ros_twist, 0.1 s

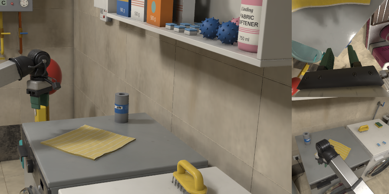R 301 677 966, 0 0 -100, -7 -100 0, 40. Camera 1343 -769 1490, -36 89 -27, 92 39 4

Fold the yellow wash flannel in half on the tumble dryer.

twist: {linear: {x: 0.155, y: -0.158, z: -0.076}, angular: {x: 0.00, y: -0.02, z: -0.14}}
gripper: {position: 0.036}
